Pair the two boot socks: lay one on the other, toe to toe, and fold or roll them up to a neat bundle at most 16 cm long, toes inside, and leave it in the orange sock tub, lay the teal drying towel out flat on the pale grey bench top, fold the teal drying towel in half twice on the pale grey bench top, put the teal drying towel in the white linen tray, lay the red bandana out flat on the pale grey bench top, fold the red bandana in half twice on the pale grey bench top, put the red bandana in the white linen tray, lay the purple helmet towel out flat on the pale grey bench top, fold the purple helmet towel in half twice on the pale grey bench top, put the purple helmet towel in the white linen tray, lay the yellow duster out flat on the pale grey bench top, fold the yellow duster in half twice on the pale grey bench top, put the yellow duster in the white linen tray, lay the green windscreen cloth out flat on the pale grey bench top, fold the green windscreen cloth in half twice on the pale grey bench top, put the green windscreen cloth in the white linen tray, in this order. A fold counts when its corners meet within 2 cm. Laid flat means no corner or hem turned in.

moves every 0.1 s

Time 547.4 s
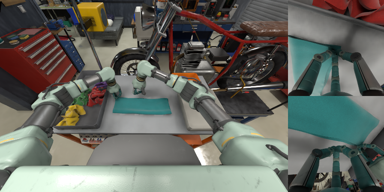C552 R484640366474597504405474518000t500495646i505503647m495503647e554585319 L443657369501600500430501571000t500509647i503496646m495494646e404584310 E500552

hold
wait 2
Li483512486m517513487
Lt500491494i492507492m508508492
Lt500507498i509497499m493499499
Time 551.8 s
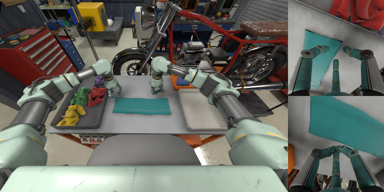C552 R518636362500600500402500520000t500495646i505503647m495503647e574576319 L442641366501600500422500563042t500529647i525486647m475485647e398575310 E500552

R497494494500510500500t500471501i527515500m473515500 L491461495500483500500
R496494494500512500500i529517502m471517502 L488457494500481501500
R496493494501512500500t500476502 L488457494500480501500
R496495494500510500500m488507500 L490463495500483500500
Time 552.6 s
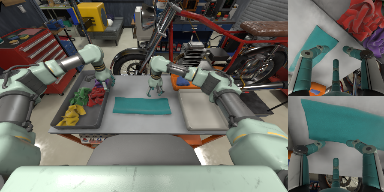C552 R516634360500600500407500538063t500460647i534519647m466519646e574573320 L437622364500600501407500536042t500529647i525486647m475485647e391562309 E500552

hold
hold
B500500504
B500500515
B500500531
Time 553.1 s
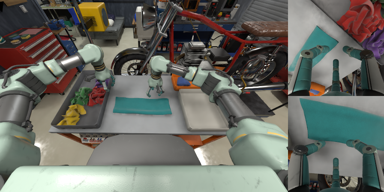C552 R516634360500600500408500538064t500460647i534519647m465520646e574573320 L437622364500600501406500535042t500529647i525486647m475485647e391562309 E500552

B500500547
B500500559
B500500569
B500500574
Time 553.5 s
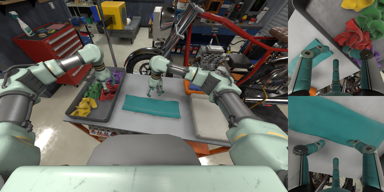C552 R516634360500600500407500538064t500460647i534519647m465520646e574573320 L437622364500600501406500535042t500529647i525486647m475485647e391562309 E500552

B500500575
B500500570
B500500562
B500500550
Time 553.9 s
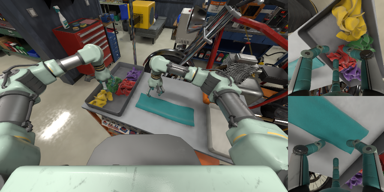C552 R516634360500600500407500538064t500460647i534519647m465520646e574573320 L437622364500600501406500535042t500529647i525486647m475485647e391562309 E500552

R502499499 B500500536
B500500519
hold
hold
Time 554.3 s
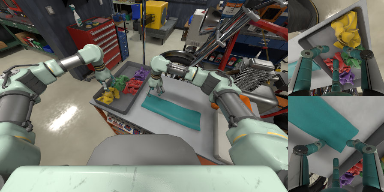C552 R516634360500600500407500538064t500460647i534519647m465520646e574573320 L437622364500600501406500535042t500529647i525486647m475485647e392562309 E500552

hold
hold
hold
hold
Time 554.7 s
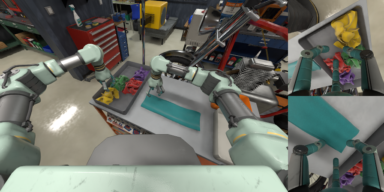C552 R516634360500600500408500538064t500460647i534519647m465520646e574573320 L437622364500600501406500535042t500529647i525486647m475485647e391562309 E500552

E488501
E464504
E436507
E422508
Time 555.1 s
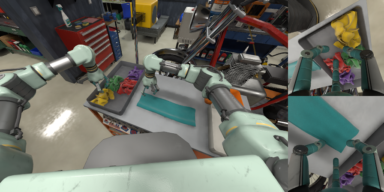C553 R502634362500600500404500528064t500460647i534519647m465520646e564573328 L423621357500600501403500525042t500529647i525486647m475485647e383561297 E494553

E431507
hold
hold
hold
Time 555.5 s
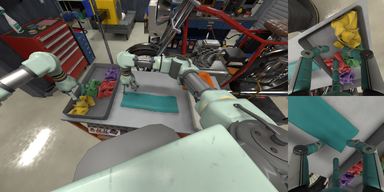C554 R472633360500600500400500505064t500460647i534519647m465520646e540573341 L396621337500600501400500502042t500529647i525486647m475485647e371561270 E480554

hold
hold
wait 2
R497501500500500499500
R491504500500501498500
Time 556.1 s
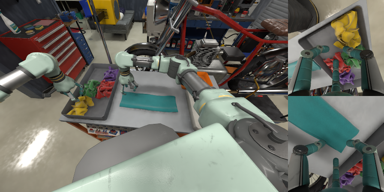C554 R471633359500600500400500504064t500460647i534519647m465520646e539573341 L395621336500600501400500501042t500529647i525486647m475485647e371561269 E480554

R482508501500501497500
R476512501500502496500
R474516501500502495500
R474519501500502495500
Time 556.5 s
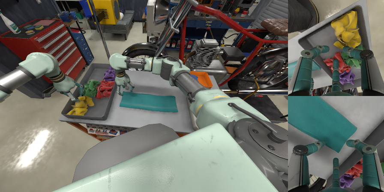C554 R464637360505600499400505506064t500460647i534519647m465520646e528574340 L395621336500600501400500501042t500529647i525486647m475485647e371561269 E480554

R477521500501502495500
R481524501501503495500
R486527500501502496500
R491529500500502497500
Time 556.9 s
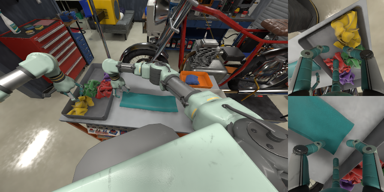C554 R457645361511599499401511509064t500460647i534519647m465520646e516577335 L395621336500600501400500501042t500529647i525486647m475485647e371561269 E480554

R495530499
R498530499
R500525499501500500500
R501519498
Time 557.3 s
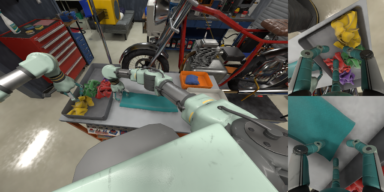C554 R455655361512599498401512509064t500460647i534519647m465520646e510583330 L395621336500600501400500501042t500529647i525486647m475485647e371561269 E480554

R501511498
hold
hold
hold
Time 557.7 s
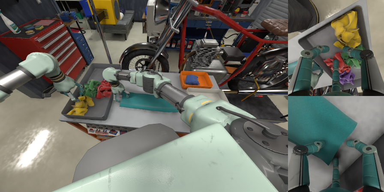C554 R455659361512599499401512509064t500460647i534519647m465520646e509584329 L395621336500600501400500501042t500529647i525486647m475485647e371561269 E480554

hold
Rt500505500i495497500m504498500
hold
Rt500505500i495497500m504498500
Rt500506500i495497500m504498500
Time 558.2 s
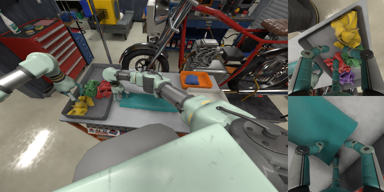C554 R455659361512599499401512509054t500465647i530517647m469518646e509584329 L395621336500600501400500501042t500529647i525486647m475485647e371561269 E480554

Ri495497500m504498500
Rt500506500i495497500m504498500
Rt500506500i495497500m504498500
Rt500506500i495497500m504498500
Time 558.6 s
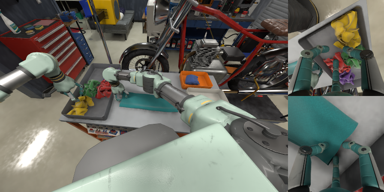C554 R455659361512599499401512510044t500470647i525514647m473516646e509584329 L395621336500600501400500501042t500529647i525486647m475485647e371561269 E480554

Rt500506499i495497499m504498500
Rt500506499i495497499m504498500
Rt500506500i495497500m504498500
Rt500505500i496498500m504497500
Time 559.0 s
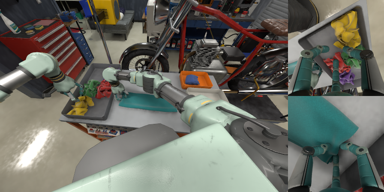C554 R455658361512599499401512510031t500477647i519510647m478513646e509584329 L395621336500600501400500501042t500529647i525486647m475485647e371561269 E480554

Rt500505500i496498500m504497500
Rt500506500i495498500m504497500
Rt500506500i495497500m504497500
Rt500506500i495497500m504497500
